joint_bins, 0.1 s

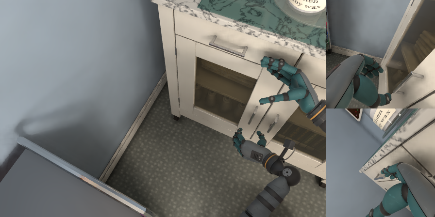R joints 44 13 -18 119 -159 60 -82, 536 -18 838, 46 89 0, 88 -45 12, 96, tips 15 -12 123, 21 106 124, 4 106 125, -13 107 122, -28 104 102. L joints 28 -2 -59 88 -38 -88 140, 516 -41 481, 74 -35 -57, -43 -90 0, 52, tips 15 -13 124, 21 -80 126, 4 -80 125, -12 -81 121, -28 -83 109. Torso joints 330. Camera 237 297 1475, 43 -5 -90, -29 -95 -8

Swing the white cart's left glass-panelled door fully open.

128 128 128 128 128 128 128 255 128 128 128 128 128 128 128 128 128 128 128 128 128 128 128 137 125 123 115 134 130 135 126 128 125 128 128 129 128 128 129 128 128 130 128 128 130 128 128
